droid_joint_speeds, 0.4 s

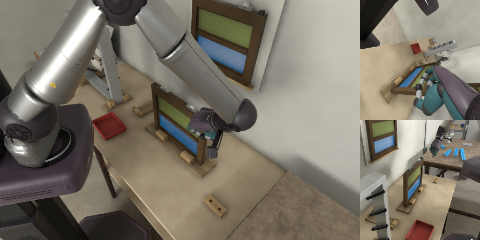R joints 8 45 -2 93 -140 -72 2, 499 49 288, 27 29 -92, -73 68 0, 6, tips 18 32 106, 19 61 109, 6 44 63, -11 42 56, -22 41 51. Torso joints 821. Camera 316 -446 845, 15 72 -68, 98 -20 0

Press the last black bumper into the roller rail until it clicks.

[-0.35, -0.27, 0.12, 0.06, -0.06, -0.13, 0.20, 1.00, 0.000, 0.000, 0.000, 0.000, 0.000, 0.000, 0.000, 0.000, 0.000, 0.000, 0.000, 0.000, 0.000, 0.000, 0.000, 0.000]
